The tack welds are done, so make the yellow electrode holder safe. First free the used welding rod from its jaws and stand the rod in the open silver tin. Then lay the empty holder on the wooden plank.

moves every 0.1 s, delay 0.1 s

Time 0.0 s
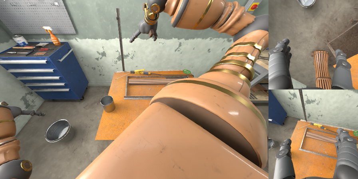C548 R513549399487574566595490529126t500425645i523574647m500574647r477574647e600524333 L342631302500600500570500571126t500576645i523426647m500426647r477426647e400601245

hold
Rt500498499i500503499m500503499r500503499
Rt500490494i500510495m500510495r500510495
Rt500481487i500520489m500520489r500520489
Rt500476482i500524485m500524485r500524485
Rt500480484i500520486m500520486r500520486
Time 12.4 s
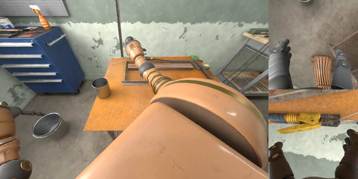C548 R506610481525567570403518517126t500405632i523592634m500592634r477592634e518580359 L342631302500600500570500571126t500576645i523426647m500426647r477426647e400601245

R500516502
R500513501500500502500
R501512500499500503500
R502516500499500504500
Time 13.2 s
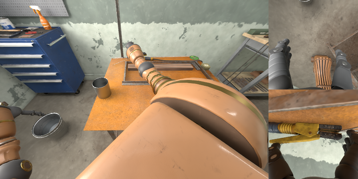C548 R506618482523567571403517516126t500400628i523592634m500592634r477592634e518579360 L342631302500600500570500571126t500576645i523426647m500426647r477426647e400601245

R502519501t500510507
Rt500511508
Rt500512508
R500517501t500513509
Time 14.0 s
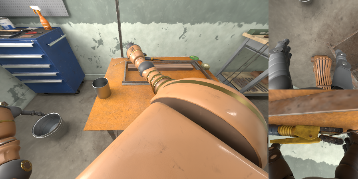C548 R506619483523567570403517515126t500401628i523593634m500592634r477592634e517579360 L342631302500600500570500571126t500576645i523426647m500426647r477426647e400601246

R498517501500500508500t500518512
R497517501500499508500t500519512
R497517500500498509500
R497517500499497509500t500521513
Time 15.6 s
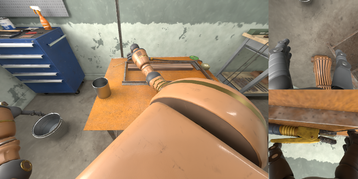C548 R505619477506567574402517493126t500404631i523594634m500592634r477592634e531595356 L342630302500600500570500571126t500576645i523426647m500426647r477426647e400601246

R496518501
R497517501
R497514501
R498512501498499507500
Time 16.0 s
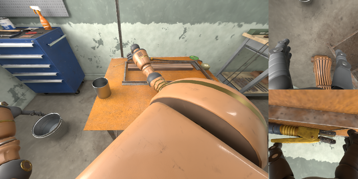C548 R505618477506567574402517492126t500405631i523594634m500592634r477592634e532595356 L342630302500600500570500571126t500576645i523426647m500426647r477426647e400601246

R499508501498499505500
R500506501498499505500
R500503502499499505500
R501501502499500504500t500520510
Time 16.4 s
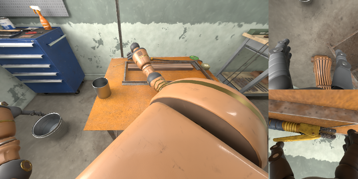C548 R506615477507566575402520492126t500411636i523594634m500592634r477592634e532595356 L342631302500600500570500571126t500576645i523426647m500426647r477426647e400601246

R501494502499500504500t500515507
R501485501t500508504
R498474498499501503500t500497499
R492466495499503503500t500484492
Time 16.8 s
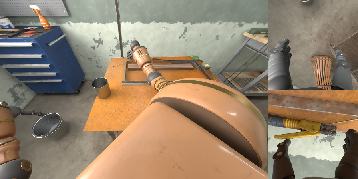C548 R506610476507567574402518492126t500425643i523594634m500592634r477592634e532593355 L342631302500600500570500571126t500576645i523426647m500426647r477426647e400601244

R485467492498505504500t500482490
R480472491497507505500t500485491
R481480492497506505500
R488488494498504503500
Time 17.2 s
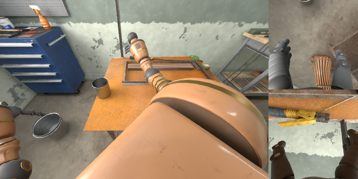C548 R498596472508570571401511501126t500407634i523594634m500592634r477592634e525587357 L342631302500600500570500571126t500576645i523426647m500426647r477426647e400601245

R494494497
R498498499500501501500
hold
hold
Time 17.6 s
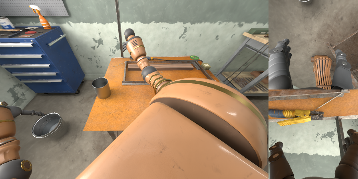C548 R496595472509570571400510503126t500406632i523594634m500592634r477592634e523586358 L342631302500600500570500571126t500576645i523426647m500426647r477426647e400601245

hold
Rt500501500m500500501r500502499
Rt500505504i500503499m500496504r500503499
Rt500512508i500505498m500489508r500504499
Rt500516511m500484510r500505498
Rt500515510i500506496m500485509r500507496
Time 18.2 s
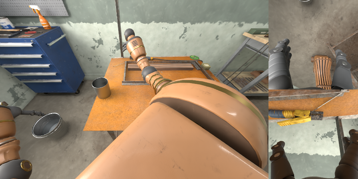C548 R496595472509570571400510503126t500414639i523598632m500583641r477597633e523586358 L342631302500600500570500571126t500576645i523426647m500426647r477426647e400601245

hold
hold
hold
hold
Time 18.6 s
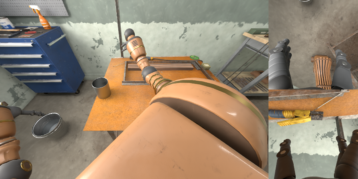C548 R496595472509570571400510503126t500424645i523603629m500574647r477602629e523586358 L342631302500600500570500571126t500576645i523426647m500426647r477426647e400601245

R498500498499501500500t500509500m500492500
R493501496499503502500t500512500m500488500
R485502492497506504500m500489499
R477504487495509506500t500509499m500490499
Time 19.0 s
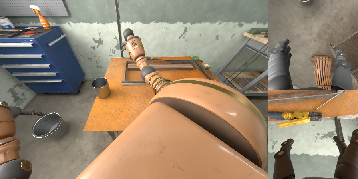C548 R493596470510572568400507507110t500435646i523603629m500562647r477602629e520585357 L342631302500600500570500571126t500576645i523426647m500426647r477426647e400601245

R472505484495512507500t500507499m500489499
R469507483494514508500t500507499m500488500
R470508483494513508500t500506500m500487500
R472509485495511507500t500507500m500487495
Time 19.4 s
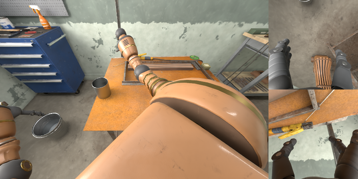C548 R480599463513579560403497526089t500442645i523603629m500549646r477602629e509582356 L342631302500600500570500571126t500576645i523426647m500426647r477426647e400601245

R476511487495510506500t500508500m500487490
R479512488495509506500t500509500m500487486
R481513489496508505500t500509499m500489489
R482514489496508505500t500509495m500490493
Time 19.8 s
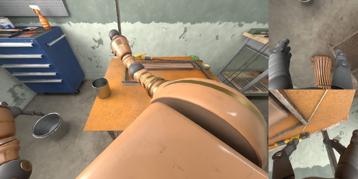C548 R470605457514584552409491540063t500451645i523603629m500531633r477602629e502578354 L342631302500600500570500571126t500576645i523426647m500426647r477426647e400601245

R482513489496508505500t500510492m500490498
R481513489497508505500t500509489m500488499
R483512491497507504500t500513487m500495500
R486510492497506504500t500511491m500495500
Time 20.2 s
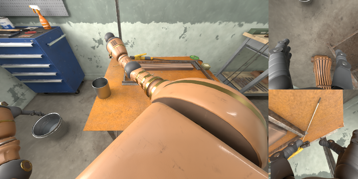C548 R462611452514588545416487552036t500467632i523603629m500520631r477602629e497574353 L342631302500600500570500571126t500576645i523426647m500426647r477426647e400601245

R491507495498504503500t500509495m500497500
R495504497499502502500t500506499
Rt500505500
Rt500507500
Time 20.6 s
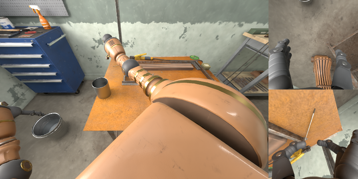C548 R460613451513589544418485555025t500474629i523603629m500517630r477602629e495572352 L342631302500600500570500571126t500576645i523426647m500426647r477426647e400601245

hold
Rt500505500
Rt500504500
R500502500t500501499i500498501m500497499r500499501
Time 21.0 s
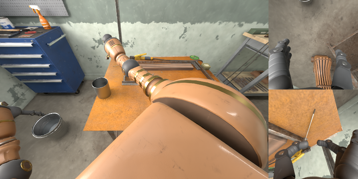C548 R460613451513589544418485555020t500479629i523603629m500517630r477602629e495572352 L342631302500600500570500571126t500576645i523426647m500426647r477426647e400601245

R500505499t500502500i500500501m500500501r500501500
R499510499t500501499i500499501m500498499r500499501
R499515500500499500500t500501500i500501499m500501500r500500499
R499518500t500501500m500501500
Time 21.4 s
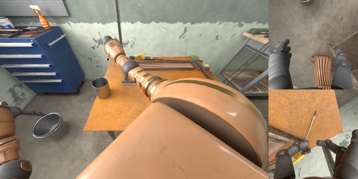C548 R459617451513589544417485554017t500481629i523602630m500516630r477600631e495573352 L342631302500600500570500571126t500576645i523426647m500426647r477426647e400601245

R500519500r500503497
R499517500
R500514499r500504496
R500510499500499500500
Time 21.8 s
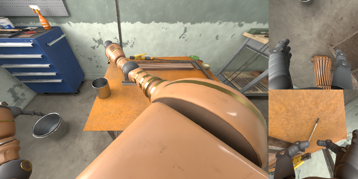C548 R459625451513589544417485554018t500481629i523602629m500517630r477600632e495575351 L342631302500600500570500571126t500576645i523426647m500426647r477426647e400601245

R500508500r500504496
R500507500r500504496
R500506500
R500504500
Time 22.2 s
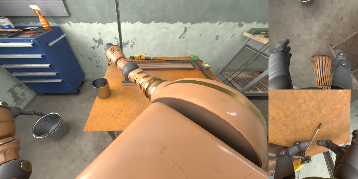C548 R459628451513589544417486553018t500481628i523602629m500517630r477599632e495575351 L342631302500600500570500571126t500576645i523426647m500426647r477426647e400601245

R500503500
Rt500500501
hold
Rt500503501m500496500r500504497
Rt500504501m500495500
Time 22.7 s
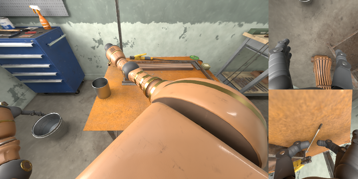C548 R459628451513589544417486553017t500482628i523602629m500517630r477599632e495575352 L342631302500600500570500571126t500576645i523426647m500426647r477426647e400601245

Rt500504501m500495500
Rt500503501m500495500
Rt500503501m500495500
Rt500503501m500495500
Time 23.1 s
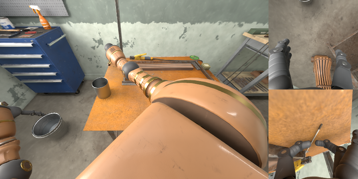C548 R459628451513589544417486553007t500486628i523602629m500511631r477603629e495575352 L342631302500600500570500571126t500576645i523426647m500426647r477426647e400601245

Rt500503500m500495500
Rt500504500m500496500
Rt500504500m500497500
Rt500500499i500500501m500497498r500499501
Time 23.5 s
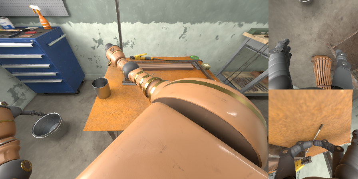C548 R459628451513589544417485553000t500489628i523602629m500507631r477603629e495575352 L342631302500600500570500571126t500576645i523426647m500426647r477426647e400601245

Rt500501499i500498502m500494496r500495504
Ri500494505r500494505
Rt500502499i500494505m500494496r500494505
Ri500494505r500494505
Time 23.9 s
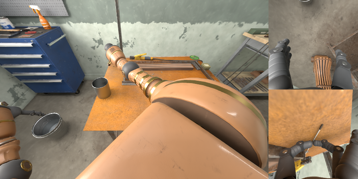C548 R459628451513589544417485553000t500489628i523599632m500506631r477598633e495575351 L342631302500600500570500571126t500576645i523426647m500426647r477426647e400601245

Rt500502500i500494505r500494505
Ri500493505r500493505
Ri500493504r500497502
Ri500494504
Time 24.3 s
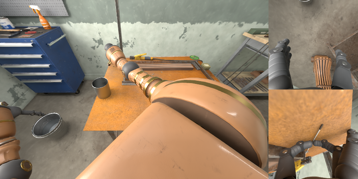C548 R459628451512589544417485553000t500489628i523591638m500506631r477590639e495575352 L342631302500600500570500571126t500576645i523426647m500426647r477426647e400601245

Ri500493504r500498501
Rt500503499i500493504m500492495
R500502499t500505498m500489493r500497502
R499502498t500506498i500493504m500487492r500496502
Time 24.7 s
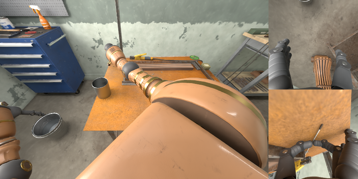C548 R459628451512589544417485553000t500489628i523589639m500506631r477588640e495575351 L342631302500600500570500571126t500576645i523426647m500426647r477426647e400601245

R498501495t500506497m500487491r500496502
R496501493t500506497i500493504r500496502
R494500491i500493504r500495502
R493500490
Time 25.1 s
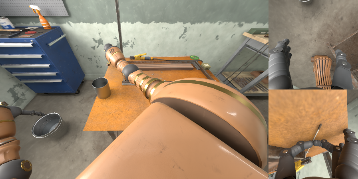C548 R457628449512589544417484553000t500490628i523586641m500506631r477583643e495579350 L342631302500600500570500571126t500576645i523426647m500426647r477426647e400601245

R493500488i500493504m500487490r500495502
R493499485
R493498483
R494496482
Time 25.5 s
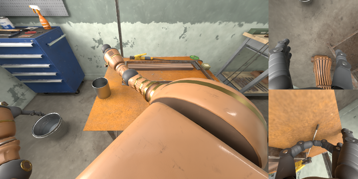C548 R453627442512589544417485553000t500490628i523581644m500506631r477579644e495587347 L342631302500600500570500571126t500576645i523426647m500426647r477426647e400601245

R495490481t500504498m500488491r500498501
R496484481t500502500i500498501m500492494
R497477484m500491493
R499471487t500504498m500490492
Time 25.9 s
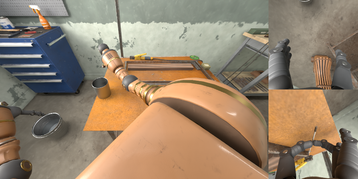C548 R452621435512589544417485553000t500489629i523579645m500505631r477577645e494593344 L342631302500600500570500571126t500576645i523426647m500426647r477426647e400601245

R500466491t500504498i500499500m500491494
R500467495t500502499m500494496
R500475497r500501500
R500486498i500501499r500502499
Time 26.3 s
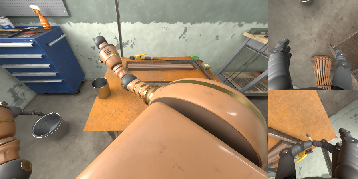C548 R452607432512589544417485553000t500489629i523578645m500505630r477578645e493589344 L342631302500600500570500571126t500576645i523426647m500426647r477426647e400601245

R500494500
Rt500503498i500502499
hold
hold
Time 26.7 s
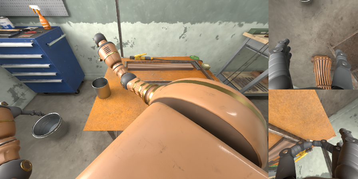C548 R452606433513589544417486553000t500489629i523580644m500505630r477579644e492588345 L342631302500600500570500571126t500576645i523426647m500426647r477426647e400601245

R500499499500501501500t500504498r500501500
R501499497499501503500i500499501m500493496r500500501
R501499495497501507500r500499501
R502498493495502511500i500498501r500498501
R502497490493503514500t500505497r500499500
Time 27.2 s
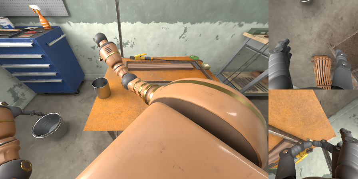C548 R452606430504592540420480556000t500489629i523579645m500505630r477579645e496590346 L342631302500600500570500571126t500576645i523426647m500426647r477426647e400601245

R502498489492504515500r500499500
R501498488492504516500
R501497488492503516500t500506496m500491495
R501497487491503516500t500507496m500490494
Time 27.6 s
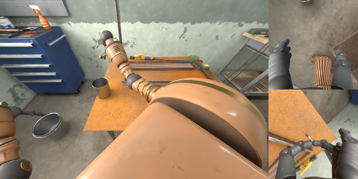C548 R452605426487594531428470562000t500489629i523578645m500505630r477578645e504594348 L342631302500600500570500571126t500576645i523426647m500426647r477426647e400601245

R500496486491503516500t500508495m500489493
R500494484491504516500t500509494m500487492
R500492482490504515500t500510493m500486491
R500489479489504514500
